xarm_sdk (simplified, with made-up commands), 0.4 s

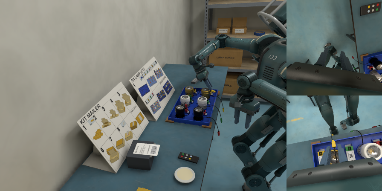R 379 -189 900, -47 13 -87, 23 97 2, 22. L 310 335 979, 0 0 -100, 70 -71 0, 39. Base. Camera 576 1215 1605, 16 -87 -47, -99 -13 -10
right.set_servo_cartesian([379.4, -189.3, 900.3, 178.9, -29.3, 167.0])
right.set_gripper_position(168)
left.set_servo_cartesian([310.2, 334.9, 979.1, -179.9, -0.1, 44.7])
left.set_gripper_position(301)
base.move(0.0, 0.0, 0.0)

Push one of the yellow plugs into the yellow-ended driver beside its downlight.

right.set_servo_cartesian([375.4, -188.8, 892.6, 178.9, -29.3, 167.0])
left.set_servo_cartesian([310.2, 334.7, 979.2, -179.9, -0.1, 44.7])
